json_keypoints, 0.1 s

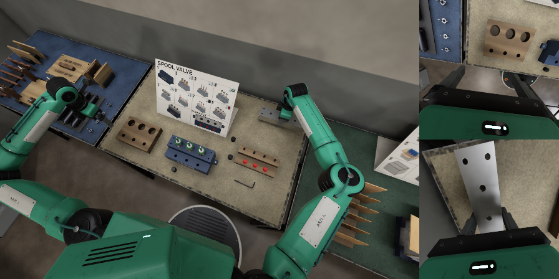R 762 -250 63, 0 0 -100, -100 8 0, 54. L 435 519 231, 0 0 -100, -10 -100 0, 110. Base. Camera 209 -113 942, 36 18 -92, 31 -95 -7
{"right": {"points": [762.6, -250.6, 183.4, 799.3, -253.3, 63.3, 725.5, -247.4, 63.4]}, "left": {"points": [434.8, 519.3, 351.2, 428.3, 454.3, 231.3, 441.3, 583.7, 231.0]}, "base": [0.0, 0.0, 0.000]}

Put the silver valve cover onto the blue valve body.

{"right": {"points": [746.6, -245.0, 195.2, 778.4, -247.2, 75.2, 714.8, -242.2, 75.2]}, "left": {"points": [434.5, 519.6, 351.0, 428.2, 454.6, 231.2, 441.1, 584.0, 230.9]}, "base": [0.0, 0.1, 0.000]}
